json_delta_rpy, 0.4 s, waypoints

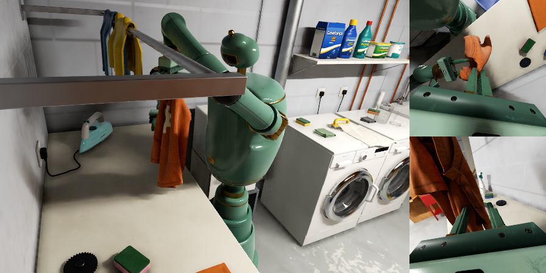R 399 4 1173, 41 91 -8, 91 -41 0, 42. L 379 70 1346, 0 -1 -100, 74 68 -1, 5. Base. Camera 686 967 1638, -41 -80 -44, -91 41 9

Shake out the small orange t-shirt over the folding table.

{"right": {"position": {"x": 12.9, "y": 28.8, "z": -0.6}, "rotation": {"roll": 0.0, "pitch": 0.0, "yaw": -0.1}}, "left": {"position": {"x": 0.0, "y": 0.2, "z": 0.1}, "rotation": {"roll": 0.0, "pitch": 0.0, "yaw": 0.1}, "grip": 0.04}, "base": {"forward": 0.2, "left": 0.0, "turn_left": 0.0}}
